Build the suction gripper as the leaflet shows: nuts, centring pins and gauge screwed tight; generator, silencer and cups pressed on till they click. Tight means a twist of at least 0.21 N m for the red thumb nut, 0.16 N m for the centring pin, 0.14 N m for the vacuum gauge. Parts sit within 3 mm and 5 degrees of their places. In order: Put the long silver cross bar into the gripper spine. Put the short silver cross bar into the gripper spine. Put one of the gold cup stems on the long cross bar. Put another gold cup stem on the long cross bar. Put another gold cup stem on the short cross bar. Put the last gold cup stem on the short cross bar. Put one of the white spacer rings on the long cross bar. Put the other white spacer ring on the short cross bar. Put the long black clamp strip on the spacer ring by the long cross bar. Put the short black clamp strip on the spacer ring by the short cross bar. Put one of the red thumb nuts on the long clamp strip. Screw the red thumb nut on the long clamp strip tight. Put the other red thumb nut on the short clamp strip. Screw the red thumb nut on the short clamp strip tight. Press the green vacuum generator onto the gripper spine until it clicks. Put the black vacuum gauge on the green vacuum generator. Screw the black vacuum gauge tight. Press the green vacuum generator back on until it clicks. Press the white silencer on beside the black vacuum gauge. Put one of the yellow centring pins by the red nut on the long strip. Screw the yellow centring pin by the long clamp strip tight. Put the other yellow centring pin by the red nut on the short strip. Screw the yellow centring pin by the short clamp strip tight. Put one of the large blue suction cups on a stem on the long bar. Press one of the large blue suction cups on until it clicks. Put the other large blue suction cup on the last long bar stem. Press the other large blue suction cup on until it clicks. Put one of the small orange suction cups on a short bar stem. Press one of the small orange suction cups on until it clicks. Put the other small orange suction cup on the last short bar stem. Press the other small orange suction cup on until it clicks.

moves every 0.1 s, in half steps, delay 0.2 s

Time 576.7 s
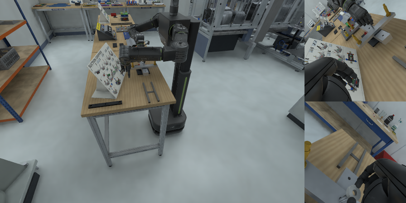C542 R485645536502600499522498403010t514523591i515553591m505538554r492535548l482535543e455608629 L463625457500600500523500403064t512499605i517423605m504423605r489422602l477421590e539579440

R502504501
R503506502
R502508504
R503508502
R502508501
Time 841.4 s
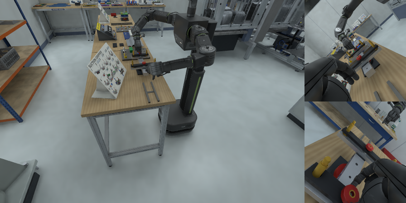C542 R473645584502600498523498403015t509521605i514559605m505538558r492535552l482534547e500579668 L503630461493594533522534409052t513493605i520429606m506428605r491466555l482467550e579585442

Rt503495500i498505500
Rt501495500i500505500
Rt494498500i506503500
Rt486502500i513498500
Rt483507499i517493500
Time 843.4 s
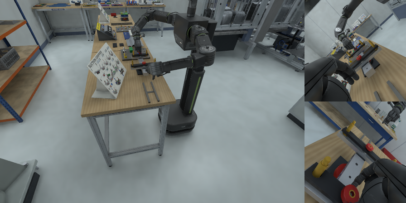C542 R473645584502600498523498403015t511520605i513558606m505538558r492535552l482534547e500579668 L503630461493594533522534409052t513493605i520429606m506428605r491466555l482467550e579585442

Rt502496500i499505500
Rt497497500i503504500
Rt489500500i510500500
R502500501t483505500i516495500
Rt484508499i515492500
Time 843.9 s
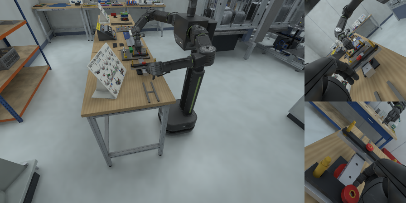C542 R473645584502600498523498403022t510516605i515563606m505538558r492535552l482534547e500579668 L503630461492594533522534409052t513493605i520429606m506428605r491466555l482467550e579585442

Rt492509499i508491499
Rt502511500i500490499
Rt508512500i494489498
Rt510508501
Ri494493498
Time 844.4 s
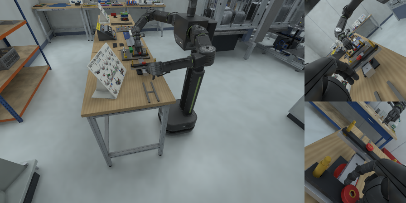C542 R473645584502600498523498403006t497527605i528553605m505538558r492535552l482534547e500579668 L503630461493594533522534409052t513493605i520429606m506428605r491466555l482467550e579585442

Rt510505500i494493497
Rt510505499i493493497
Rt511506499i492494497
Rt512507498i492493497
Rt512508498i492493497
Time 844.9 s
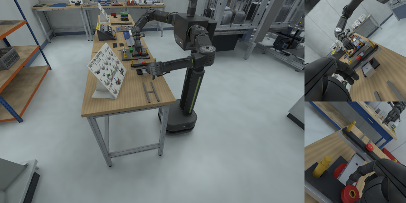C542 R473645584502600498523498403010t501524605i523555605m505538558r492535552l482534547e500579668 L503630461493594533522534409052t513493605i520429606m506428605r491466555l482467550e579585442

Rt512509498i493492498
Rt511511497
Rt506500500i496501500
Rt504498500i498503500
Rt503496500i499505500
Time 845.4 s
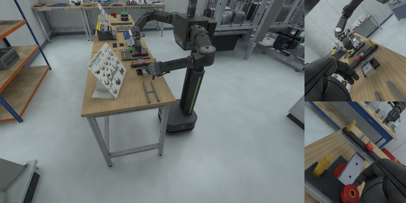C542 R473646584502600498523498403016t512520605i513559605m505538558r492535552l482534547e500579668 L502630461493594533522534409052t513493605i520429606m506428605r491466555l482467550e579585442

Rt500497500i501504500
Rt493499500i508502500
Rt485503500i514497500
Rt483508499i516493500
Rt488509499i510492500
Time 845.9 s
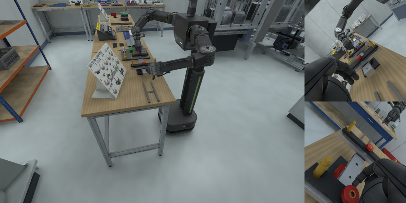C542 R473645584502600498523498403021t506516606i519563606m505538558r492535552l482534547e500579668 L503630461492594533522534409052t513493605i520429606m506428605r491466555l482467550e579585442

Rt498510499i503491499
Rt506511500i496489498
Rt509511500i494489497
Rt509506501i494492498
Rt509506500i494493498
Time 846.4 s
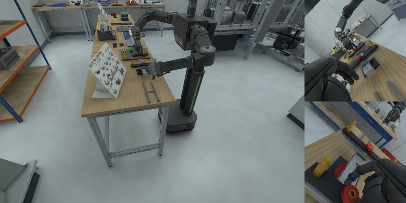C542 R473645584502600498523498403005t498527605i528553605m505538558r492535552l482534547e500579668 L503630461493594533522534409052t513493605i520429606m506428605r491466555l482467550e579585442

Rt510505500i493493498
Rt511506499i493493498
Rt512506498i493493497
Rt512507498i492493497
Rt512509497i492492497
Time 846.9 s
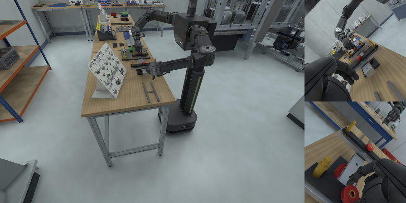C542 R473645584502600498523498403011t502523605i522556606m505538558r492535552l482534547e500579668 L503630461493594533522534409052t513493605i520429606m506428605r491466555l482467550e579585442

Rt511510498
Rt509511497i497491498
Rt505500500i498502500
Rt503497500i498505500
Rt502496500i499505500
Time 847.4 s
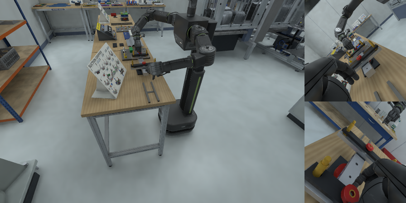C542 R473646584502600498523498403016t512519605i513559605m505538558r492535552l482534547e500579668 L502630461493594533522534409052t513493605i520429606m506428605r491466555l482467550e579585442

Rt495498500i504503500
Rt488501500i512499500
Rt482506500i516494500
Rt485508499i514493500
Rt494510499i506491500
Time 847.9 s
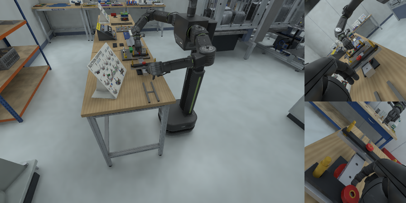C542 R473645584502600498523498403019t503517606i523561606m505538558r492535552l482534547e500579668 L503630461493594533522534409052t513493605i520429606m506428605r491466555l482467550e579585442

Rt503511500i498490499
Rt509512500i494488497
Rt510507501i494491498
Ri494492498
Rt510505500i493493497
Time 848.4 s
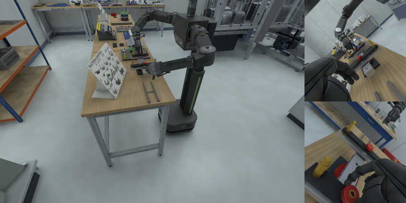C542 R473645584502600498523498403005t497527605i528553605m505538558r492535552l482534547e500579668 L503630461493594533522534409052t513493605i520429606m506428605r491466555l482467550e579585442

Rt510506499i492493497
Rt511506499i492493497
Rt512507498i492493497
Rt512508497i492492497
Rt512509497
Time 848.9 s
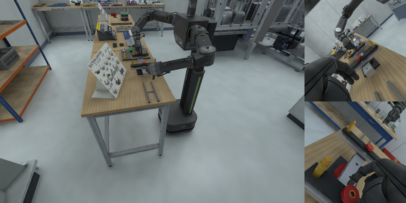C542 R473645584502600498523498403012t504522605i520557606m505538558r492535552l482534547e500579668 L503630461493594533522534409052t513493605i520429606m506428605r491466555l482467550e579585442

Ri496490498
Rt505500500i497501500
R503498502t503497500i498504500
Rt502496500i499505500
Rt498497500i502504500
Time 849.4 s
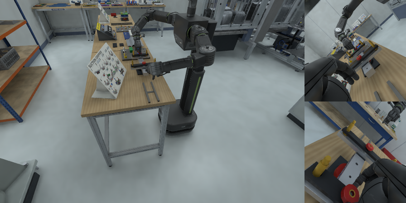C542 R473646584502600498523498403018t513518605i512560605m505538558r492535552l482534547e500579668 L503630461493594533522534409052t513493605i520429606m506428605r491466555l482467550e579585442

Rt491500500i509501500
R502500501t484504500i515496500
Rt484508499i516492500
Rt490509499i509491500
Rt499510500i501490499
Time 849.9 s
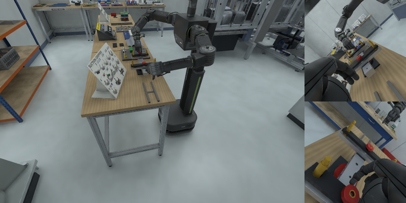C542 R473646584502600498523498403017t499519605i526560606m505538558r492535552l482534547e500579668 L503630461493594533522534409052t513493605i520429606m506428605r491466555l482467550e579585442

Rt506511500i494489498
Rt509511500i493489497
Rt509507501i494492498
Rt510506500
Rt511505500i494493498
Rt511506499i492493497
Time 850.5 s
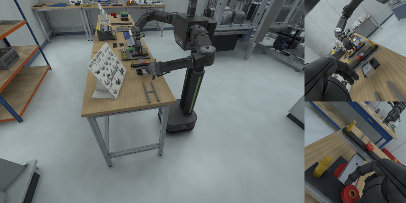C542 R473646584502600498523498403007t498526605i527554606m505538558r492535552l482534547e500579668 L503630461493594533522534409052t513493605i520429606m506428605r491466555l482467550e579585442

Rt512506498i491494497
Rt513507498i492493497
Rt512508497i493492497
Rt511510498i495491498
hold
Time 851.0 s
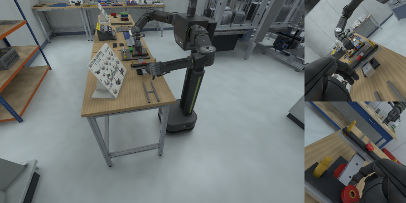C542 R473646584502600498523498403013t506522605i518558606m505538558r492535552l482534547e500580668 L503630461493594533522534409052t513493605i520429606m506428605r491466555l482467550e579585442

Rt504498500i497502500
Rt503495500i498505500
Rt501495500i500505500
Rt494498500i506503500
Rt486502500i513498500
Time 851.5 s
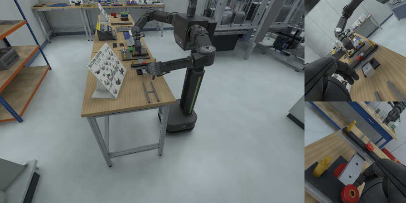C542 R473646584502600498523498403020t513517605i512562606m505538558r492535552l482534547e500579668 L503630461493594533522534409052t513493605i520429606m506428605r491466555l482467550e579585442

Rt483507499i517493499
Rt487509499i512492500
Rt496510499i505491499
Rt504511500i496490499
Rt508512500i493489498
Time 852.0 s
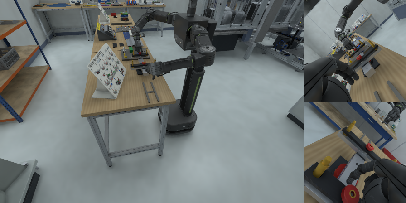C542 R473646584502600498523498403012t495522605i529557605m505538558r492535552l482534547e500579668 L503630461493594533522534409052t513493605i520429606m506428605r491466555l482467550e579585442

Rt509507501i494492498
Rt510506501i495493498
Rt510506500i494493498
Rt511506499i493494497
Rt512506498i492493497
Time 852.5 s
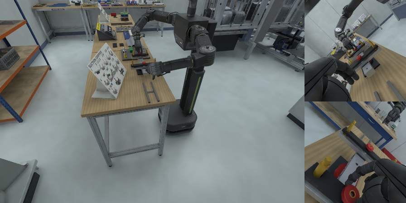C542 R473645584502600498523498403007t499526605i526554606m505538558r492535552l482534547e500579668 L503630461493594533522534409052t513493605i520429606m506428605r491466555l482467550e579585442

Rt512507498i492493497
Rt513508498i493492498
Rt512510498i494491498
hold
Rt505500500i497501500
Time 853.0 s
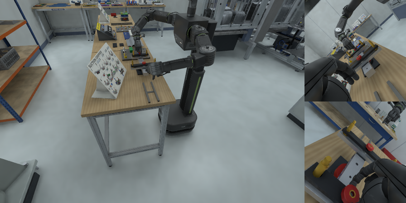C542 R473646584502600498523498403015t508521605i516558606m505538558r492535552l482534547e500579668 L503630461493594533522534409052t513493605i520429606m506428605r491466555l482467550e579585442

Rt503497500i498504500
Rt502496499i499505499
Rt498497499i503504499
Rt489501500i510500500
Rt483505500i516495500
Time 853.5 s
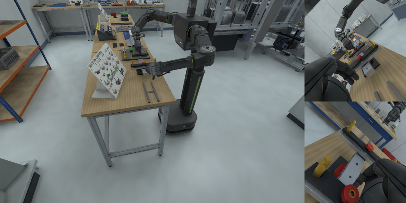C542 R473646584502600498523498403020t513517605i512562605m505538558r492535552l482534547e500579668 L503630461493594533522534409052t513493605i520429606m506428605r491466555l482467550e579585442

Rt484508499i515492500
Rt492509499i508492500
Rt502511499i500490499
Rt508512500i494489498
Rt510508501i494491498
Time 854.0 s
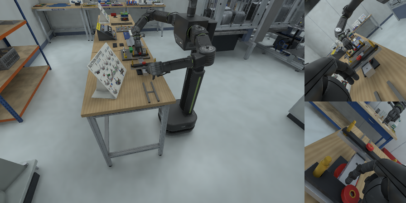C542 R473646584502600498523498403010t495524604i530555605m505538558r492535552l482534547e500579668 L503630461493594533522534409052t513493605i520429606m506428605r491466555l482467550e579585442

Rt509506501i494493498
Rt509505500i494493498
Rt510506499i493494497
Rt511506498i492494497
Rt512507498i492493497
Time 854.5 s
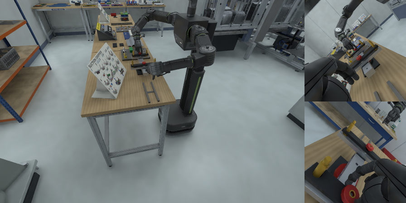C542 R473646584502600498523498403008t499525605i526554606m505538558r492535552l482534547e500579668 L503630461493594533522534409052t513493605i520429606m506428605r491466555l482467550e579585442

Rt512508498i492493498
Rt512509498i493492498
Rt511511498i495491498
Rt506500500i496501500
Rt503498500i498503500
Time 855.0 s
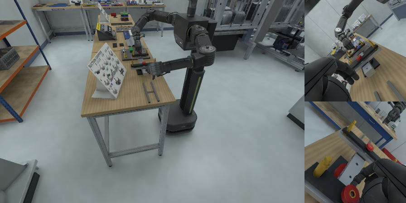C542 R473646584502600498523498403015t509520605i514558605m505538558r492535552l482534547e500579668 L503630461493594533522534409052t513493605i520429606m506428605r491466555l482467550e579585442

Rt502496499i499505500
Rt499497500i501504500
R502500501t492499500i508502500
Rt485504500i514497500
Rt483508499i516492500
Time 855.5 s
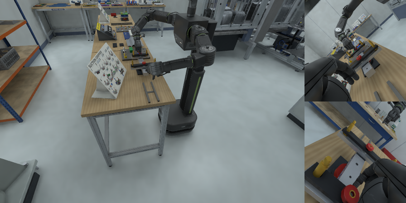C542 R473646584502600498523498403022t513516605i512563606m505538558r492535552l482534547e500579668 L503630461492594533522534409052t513493605i520429606m506428605r491466555l482467550e579585442

Rt489509499i511491500
Rt498510499i503491499
Rt506511500i496490498
Rt509511500i493489497
Rt509506501i494492498
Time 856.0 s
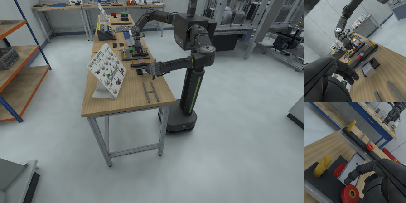C542 R473646584502600498523498403007t496526604i529554605m505538558r492535552l482534547e500580668 L503630461493594533522534409052t513493605i520429606m506428605r491466555l482467550e579585442

Rt509505500i494493498
Rt510505500i493493498
Rt511506499i493493497
Rt511506498i492493497
Rt512507498i492493497
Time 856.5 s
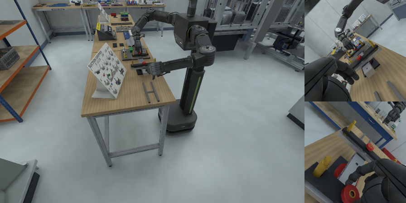C542 R473646584502600498523498403009t500525605i525555606m505538558r492535552l482534547e500580668 L503630461493594533522534409052t513493605i520429606m506428605r491466555l482467550e579585442

Rt512508497i492492497
Rt511510498
Ri497490498
Rt504499500i497502500
Rt503497500i498505500
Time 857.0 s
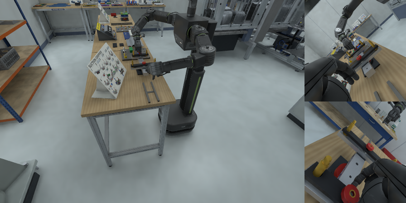C542 R473646584502600498523498403015t511520605i514558605m505538558r492535552l482534547e500580668 L503630461493594533522534409052t513493605i520429606m506428605r491466555l482467550e579585442

Rt501496500i499505500
Rt496498500i505503500
Rt487501500i512499500
Rt483506499i517494500
Rt485508499i514492500
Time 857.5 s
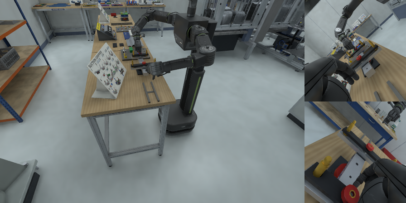C542 R473646584502600498523498403022t511516605i514563605m505538558r492535552l482534547e500580668 L503630461492594533522534409052t513493605i520429606m506428605r491466555l482467550e579585442

Rt494509499i506491499
Rt503511500i498490499
Rt508512500i493489498
Rt510507501
hold
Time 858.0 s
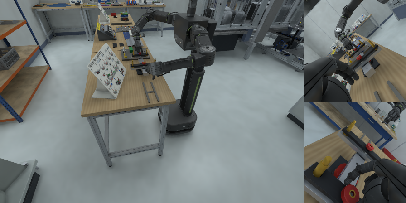C542 R473646584502600498523498403006t497526605i529553605m505538558r492535552l482534547e500580668 L503630461493594533522534409052t513493605i520429606m506428605r491466555l482467550e579585442

Rt510505500i494493497
Rt511505499i493493497
Rt512506499i492493497
Rt512506498i491493497
Rt512507498i492492497
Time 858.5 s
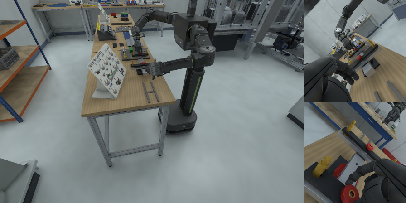C542 R473646584502600498523498403009t501525605i524556605m505538558r492535552l482534547e500580668 L503630461493594533522534409052t513493605i520429606m506428605r491466555l482467550e579585442

Rt512509498i493491498
Rt511510498
Rt506500500i497501500
Rt504497500i498504500
Rt503496500i499505500
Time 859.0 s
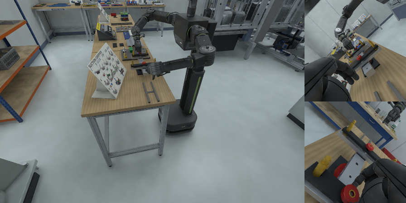C542 R473646584502600498523498403015t511520605i513559606m505538558r492535552l482534547e500580668 L502630461493594533522534409052t513493605i520429606m506428605r491466555l482467550e579585442

Rt499497500i502504500
Rt491500500i509501500
R502500501t484504500i515496500
Rt483508499i515492500
Rt490509498i509491499
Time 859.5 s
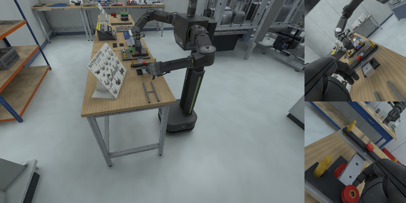C542 R473646584502600498523498403021t508516606i517563606m505538558r492535552l482534547e500580668 L503630461492594533522534409052t513493605i520429606m506428605r491466555l482467550e579585442

Rt499511499i501490499
Rt507511500i495489498
Rt509510500i494489498
Rt509506501i494492498
Rt509506500i494493497
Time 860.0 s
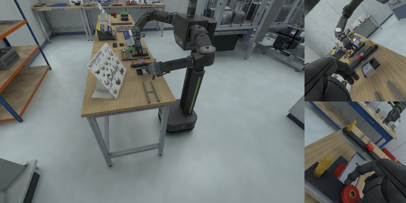C542 R473646584502600498523498403006t498527605i528553605m505538558r492535552l482534547e500580668 L503630461493594533522534409052t513493605i520429606m506428605r491466555l482467550e579585442

Rt510505499i493494497
Rt512506499i493494497
Rt512506498i492494497
Rt512507498i492493497
Rt512508498i493492498
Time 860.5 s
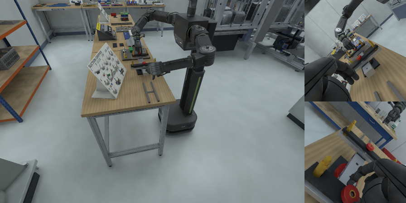C542 R473646584502600498523498403011t503523605i521556605m505538558r492535552l482534547e500580668 L503630461493594533522534409052t513493605i520429606m506428605r491466555l482467550e579585442

Rt511510498i495491498
hold
Rt505498500i498502500
Rt503495500i498505500
Rt501496500i500505500
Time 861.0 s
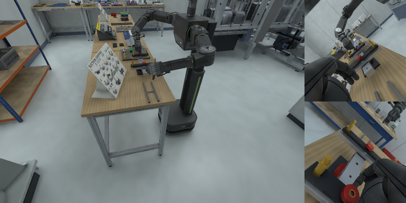C542 R473646584502600498523498403015t512520605i513559605m505538558r492535552l482534547e500580668 L502630461493594533522534409052t513493605i520429606m506428605r491466555l482467550e579585442

Rt495498500i506503500
Rt486503500i513498500
Rt483507499i517493500
Rt487509499i512492500
Rt496509499i504491499
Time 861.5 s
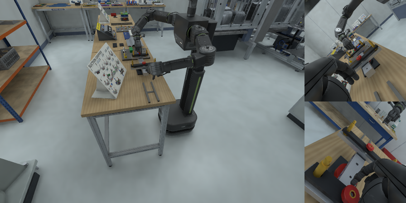C542 R473646584502600498523498403018t501518605i524561606m505538558r492535552l482534547e500580668 L503630461493594533522534409052t513493605i520429606m506428605r491466555l482467550e579585442

Rt504511500i496490498
Rt508511500i493489497
Rt509507501i494492499
Rt510506500i495493498
Ri494493498
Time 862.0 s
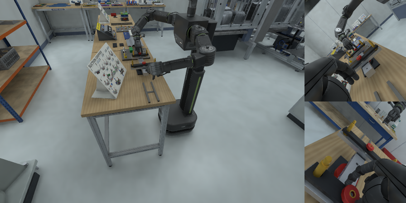C542 R473646584502600498523498403006t498527605i527553605m505538558r492535552l482534547e500580668 L503630461493594533522534409052t513493605i520429606m506428605r491466555l482467550e579585442

Rt511506499i493493497
Rt511506498i492494497
Rt512507498i492493497
Rt513508498i493492498
Rt512510498i494491498
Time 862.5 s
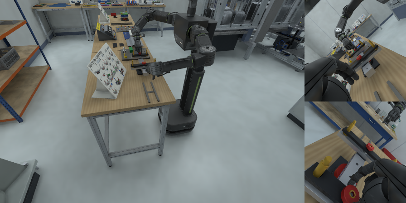C542 R473646584502600498523498403013t504522605i520557605m505538558r492535552l482534547e500580668 L503630461493594533522534409052t513493605i520429606m506428605r491466555l482467550e579585442

hold
Rt505500500i497501500
Rt504497500i498505500
Rt503496500i499505500
Rt498498500i503504500
